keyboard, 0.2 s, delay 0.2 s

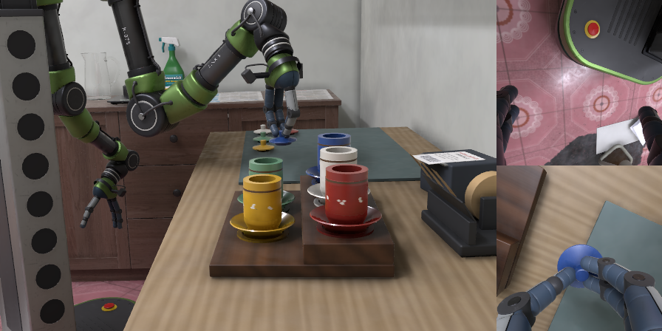R 65 212 1201, 0 100 1, -44 0 90, 5, tips 0 -12 145, 12 10 147, -12 11 147. L -509 630 1859, -15 95 -26, -55 -30 -78, 126, tips 0 75 145, 12 -74 147, -12 -74 147. Base. Camera 1114, -1 23 97, 100 3 0

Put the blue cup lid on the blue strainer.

R> d17 r18 s36 e3 x5
